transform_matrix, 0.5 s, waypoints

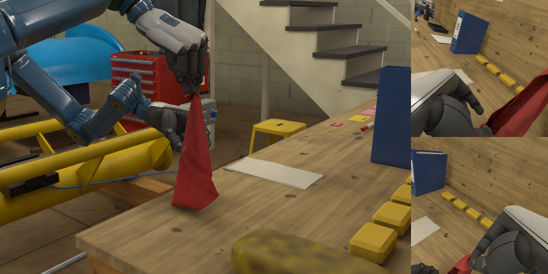R 757 -373 1180, 17 23 -96, 87 -49 4, 0, tips 22 55 178, 24 74 179, 9 64 89, -14 61 79, -31 60 72. L 771 -293 992, 28 -78 -57, -94 -34 1, 15, tips 22 -40 177, 22 -92 178, 9 -62 106, -14 -57 94, -31 -55 85. Camera 681 -1382 1345, 10 96 -28, 99 -11 -1
right matrix: 0.463 0.870 0.168 0.757 0.841 -0.491 0.226 -0.373 0.280 0.037 -0.959 1.180; gripper: 0.000; thumb: 0.022 0.055 0.178; index: 0.024 0.074 0.179; middle: 0.009 0.064 0.089; ring: -0.014 0.061 0.079; little: -0.031 0.060 0.072
left matrix: 0.198 -0.939 0.280 0.771 -0.530 -0.343 -0.776 -0.293 0.824 0.005 -0.566 0.992; gripper: 0.015; thumb: 0.022 -0.040 0.177; index: 0.022 -0.092 0.178; middle: 0.009 -0.062 0.106; ring: -0.014 -0.057 0.094; little: -0.031 -0.055 0.085

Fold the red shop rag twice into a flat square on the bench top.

right matrix: 0.463 0.870 0.168 0.757 0.841 -0.491 0.226 -0.373 0.279 0.037 -0.959 1.180; thumb: 0.022 0.068 0.174; index: 0.026 0.062 0.174; ring: -0.014 0.062 0.079
left matrix: 0.199 -0.940 0.279 0.777 -0.531 -0.342 -0.775 -0.306 0.824 0.006 -0.567 0.982; thumb: 0.021 -0.041 0.177; index: 0.021 -0.092 0.178; middle: 0.009 -0.062 0.105; little: -0.030 -0.055 0.085
